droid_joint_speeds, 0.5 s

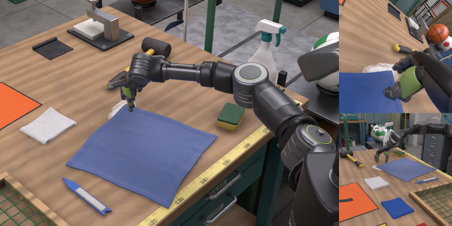R joints 108 75 62 57 -114 -64 65, 474 -621 49, 1 0 -100, 25 -97 0, 49, tips 16 17 113, 25 79 114, 6 84 114, -11 84 111, -29 83 97. Torso joints 760. Camera 427 651 977, -5 -79 -61, -100 5 2

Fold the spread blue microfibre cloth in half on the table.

[-0.07, -0.02, -0.04, -0.03, 0.03, 0.07, 0.03, 0.42, 0.000, 0.000, 0.000, 0.000, 0.000, 0.000, 0.000, 0.000, 0.000, 0.000, 0.000, 0.000, 0.000, 0.000, 0.000, 0.000]
